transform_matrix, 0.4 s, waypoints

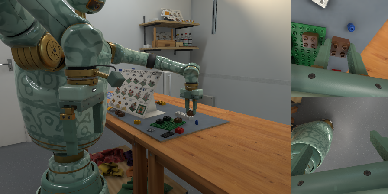R 294 -373 205, 0 0 -100, 0 -100 0, 110. L 519 336 81, 1 0 -100, 86 -51 1, 30. Base. Camera 518 -784 386, -21 96 -20, 98 21 -1
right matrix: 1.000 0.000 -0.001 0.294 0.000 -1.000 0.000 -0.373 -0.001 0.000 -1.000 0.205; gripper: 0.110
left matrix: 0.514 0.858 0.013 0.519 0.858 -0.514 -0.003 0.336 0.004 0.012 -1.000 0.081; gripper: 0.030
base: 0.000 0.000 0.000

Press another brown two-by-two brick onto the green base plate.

right matrix: 1.000 0.000 0.000 0.294 0.000 -1.000 0.000 -0.373 0.000 0.000 -1.000 0.205
left matrix: 0.478 0.879 0.001 0.436 0.879 -0.478 -0.004 0.281 -0.004 0.003 -1.000 0.079; gripper: 0.021
